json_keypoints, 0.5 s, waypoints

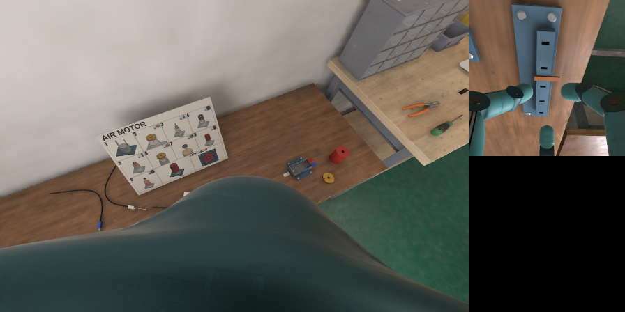R -103 447 57, -18 24 -95, -98 -13 15, 50, tips 0 -27 152, 24 14 153, -39 23 153. Base. Camera 91 9 840, 44 6 -90, 14 -99 0
{"arm": {"points": [-80.8, 418.9, 171.1, -68.5, 451.9, 51.2, -137.0, 442.5, 62.0], "thumb": [0.0, -27.0, 152.3], "index": [23.6, 13.6, 152.8], "middle": [-39.4, 22.8, 152.6]}, "base": [0.0, 0.0, 0.000]}

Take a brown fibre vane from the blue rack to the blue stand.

{"arm": {"points": [-87.0, 432.9, 173.1, -81.4, 462.8, 51.8, -135.7, 418.7, 58.8], "thumb": [0.0, -27.1, 152.3], "index": [23.0, 13.1, 152.8], "middle": [-39.7, 22.9, 152.6]}}
